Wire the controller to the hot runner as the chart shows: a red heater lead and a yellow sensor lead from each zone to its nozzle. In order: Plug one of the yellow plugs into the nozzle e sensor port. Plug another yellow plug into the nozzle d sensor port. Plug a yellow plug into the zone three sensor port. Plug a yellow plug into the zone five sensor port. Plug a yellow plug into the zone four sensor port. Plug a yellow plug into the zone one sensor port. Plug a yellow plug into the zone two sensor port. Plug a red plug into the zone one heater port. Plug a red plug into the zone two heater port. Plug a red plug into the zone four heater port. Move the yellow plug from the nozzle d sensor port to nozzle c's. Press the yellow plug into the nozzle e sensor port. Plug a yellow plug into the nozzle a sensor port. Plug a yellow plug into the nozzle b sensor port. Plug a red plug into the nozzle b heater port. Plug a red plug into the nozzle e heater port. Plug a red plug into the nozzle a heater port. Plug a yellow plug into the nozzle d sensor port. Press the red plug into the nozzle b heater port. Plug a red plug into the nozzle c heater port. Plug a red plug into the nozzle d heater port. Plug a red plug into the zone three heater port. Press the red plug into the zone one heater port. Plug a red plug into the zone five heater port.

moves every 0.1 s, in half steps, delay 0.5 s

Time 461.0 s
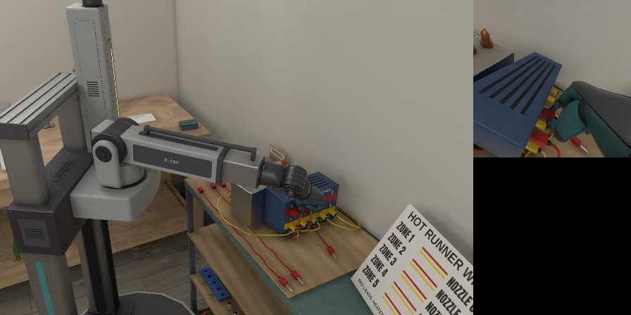C529 R563727575486596524586500550000t512543619i515566623m507532570r492528564l483531556e523678553

hold
R491498506
hold
R492500504
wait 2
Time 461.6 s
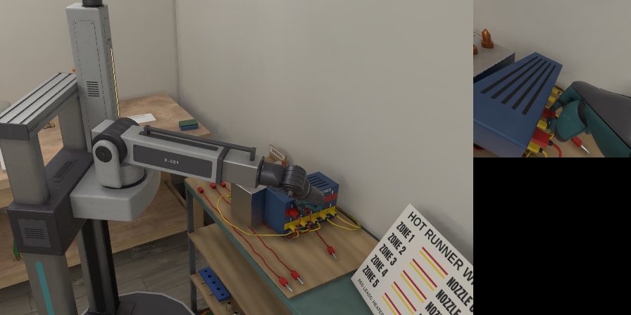C529 R562727575486596524586500550000t512543619i515567623m507532570r492528564l483531556e523678553

R497500501t511531480i510453476
R504500498
R506500494
R507498493500498500500
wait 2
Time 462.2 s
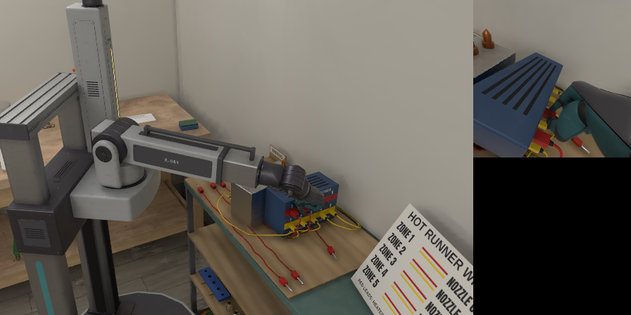C529 R562727575486596524586500550000t512543619i515567623m507532570r492528564l483531556e522678553

hold
hold
R503498495
hold
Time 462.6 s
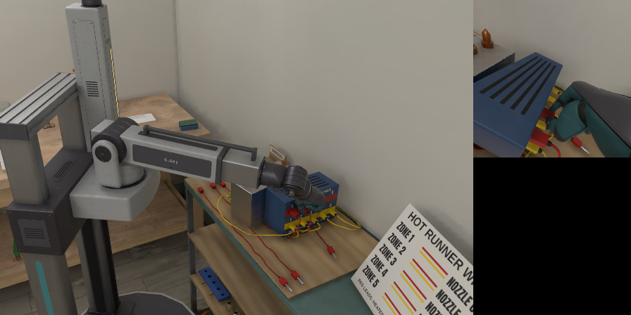C529 R563727575485596523586500552000t514542620i516565623m507532570r492528564l483531556e524678552

hold
R502498497t504518491i503475492r500500499
R501498498t499500500i499500500r500500499
Rt501500500i501501500r499500500
Rt501500500i501501500r499500500
Rt501500499i501500500r499500500
Rt500499499r500500499
